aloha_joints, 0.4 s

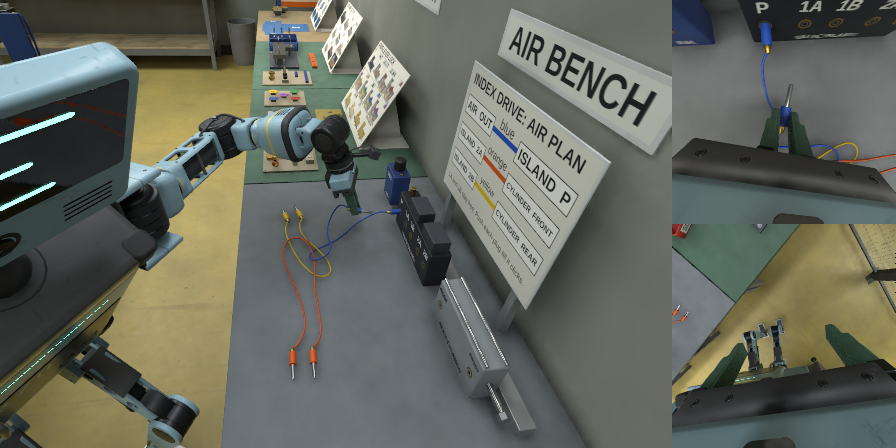R joints 19 146 51 85 143 -108 38, 426 -259 378, 0 0 -100, 0 -100 0, 110. L joints 129 102 -79 106 87 -85 18, 413 609 80, 33 9 -94, 24 -97 0, 13. Torso joints 264. Base. Camera 653 -138 672, -28 72 -64, 92 39 4
[2.252, 1.785, -1.386, 1.853, 1.518, -1.480, 0.312, 0.11, 0.329, 2.542, 0.885, 1.483, 2.504, -1.877, 0.663, 1.00, 0.264, 0.000, 0.000, 0.000]

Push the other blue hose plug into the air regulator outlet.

[2.220, 1.842, -1.363, 1.645, 1.489, -1.470, 0.229, 0.00, 0.329, 2.542, 0.885, 1.482, 2.504, -1.878, 0.663, 1.00, 0.263, 0.000, 0.000, 0.000]
